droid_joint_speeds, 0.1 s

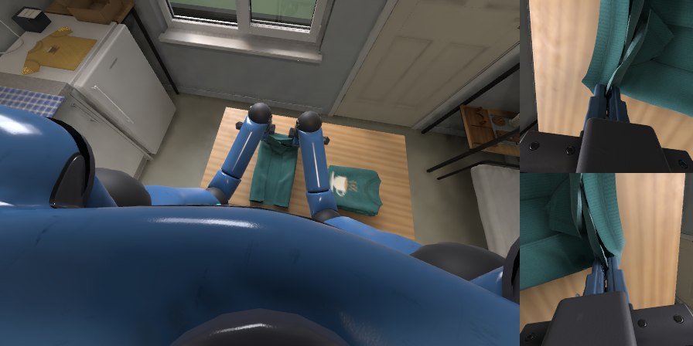R joints -21 12 100 -4 -96 -71, 536 -55 912, 29 4 -96, 96 1 29, 7. L joints -17 11 102 -3 -96 -72, 537 86 912, 29 -4 -96, -96 -3 -29, 7. Torso joints 720. Base. Camera 85 12 1620, 36 8 -93, 21 -98 0

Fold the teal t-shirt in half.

[-0.12, -0.39, 0.51, -0.08, 0.05, 0.10, 0.91, -0.15, -0.37, 0.46, -0.14, 0.06, 0.10, 0.92, 0.000, 0.000, 0.000, 0.00]
